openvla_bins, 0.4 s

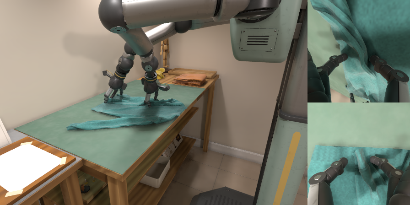R -249 -23 1045, -47 76 45, 29 -35 89, 45, tips 0 -32 145, 23 102 129, 0 31 146, -23 102 129. L -6 -9 1002, 4 70 71, -48 64 -60, 45, tips 0 32 145, 23 -101 131, 0 -31 146, -23 -99 133. Base. Camera 1207, -1 -93 -36

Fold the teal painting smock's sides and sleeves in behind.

136 101 121 128 128 128 91 128 128 128 128 128 128 128 128 128 128 128 128 125 107 112 128 128 128 92 128 128 128 128 128 128 128 128 128 128 125 126 128 128 128
